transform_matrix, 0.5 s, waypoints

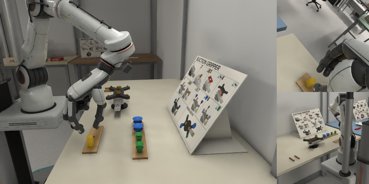R 403 -373 940, 0 1 -100, -94 -34 0, 29, tips 22 42 176, 33 92 178, 8 93 177, -14 57 92, -30 56 84. Base. Camera 559 -977 1253, 3 95 -31, 100 -4 -2
matrix: 0.340 -0.940 -0.001 0.403 -0.940 -0.340 0.007 -0.373 -0.007 -0.002 -1.000 0.940; gripper: 0.029; thumb: 0.022 0.042 0.176; index: 0.033 0.092 0.178; middle: 0.008 0.093 0.177; ring: -0.014 0.057 0.092; little: -0.030 0.056 0.084
base: 0.000 0.000 0.000

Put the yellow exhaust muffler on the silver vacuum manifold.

matrix: 0.340 -0.940 -0.001 0.406 -0.940 -0.340 0.004 -0.378 -0.004 -0.001 -1.000 0.902; gripper: 0.034; thumb: 0.021 0.039 0.177; index: 0.033 0.094 0.178; middle: 0.008 0.095 0.178; ring: -0.014 0.057 0.093; little: -0.030 0.056 0.085
